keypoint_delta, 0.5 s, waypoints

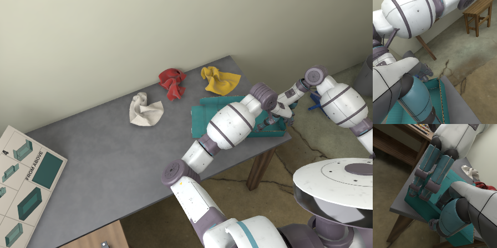R 409 1230 792, 1 100 -1, -97 1 -24, 6, tips 24 48 152, 30 76 155, 6 74 154. L 348 1175 692, -12 99 -5, -94 -13 -30, 119, tips 22 20 148, 30 -137 150, 6 -131 152. Base. Camera 2007, -3 85 52, 100 4 0

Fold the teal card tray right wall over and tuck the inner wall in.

R501501501493501499506501502t498502500i500495499m499500500 L509488499502495479489502509t500501500i500500500m500498499 B500500500
